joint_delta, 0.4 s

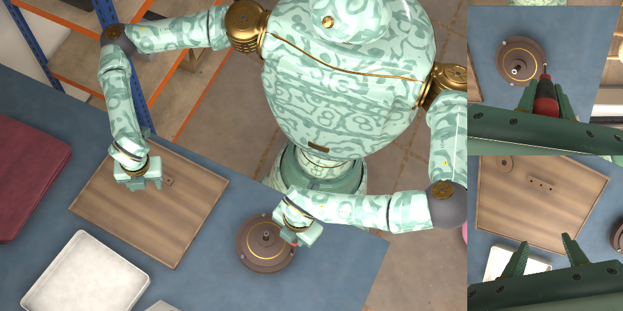R joints 78 69 -77 108 117 -107 45, 433 -369 189, 0 0 -100, -45 89 0, 58. L joints 112 13 -117 103 124 -77 88, 415 32 195, 0 1 -100, 30 96 1, 29. Torso joints 365. Base. Camera 855 114 1545, -39 -20 -90, -40 92 -4

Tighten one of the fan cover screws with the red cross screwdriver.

L560472429505532591879490 B500500500
